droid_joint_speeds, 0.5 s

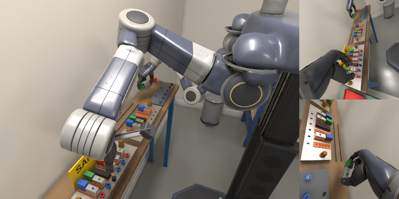R joints -13 32 33 98 15 -105 -69, 515 -203 103, 14 -11 -98, 60 80 0, 43, tips 15 6 125, 16 85 126, 6 45 63, -10 43 56, -22 42 50. L joints 5 108 107 97 -90 -105 -152, 368 395 180, 0 0 -100, -57 82 0, 27, tips 15 -26 124, 24 -67 125, 6 -67 125, -10 -40 66, -21 -39 59. Torso joints 679. Base. Camera 156 661 581, 30 -80 -52, -93 -36 2

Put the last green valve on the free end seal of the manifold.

[-0.76, -0.39, -0.17, 0.48, -0.83, 0.38, 1.59, 0.70, 0.003, 0.000, 0.000, 0.000, 0.000, 0.000, 0.000, 0.000, 0.000, 0.000, 0.000, 0.000, 0.000, 0.000, 0.000, 0.00, 0.00, 0.00, 0.00, 0.00, 0.00, 0.00, 0.72, 0.000, 0.000, 0.000, 0.000, 0.000, 0.000, 0.000, 0.000, 0.000, 0.000, 0.000, 0.000, 0.000, 0.000, 0.000, 0.000, 0.000, 0.000, 0.000]
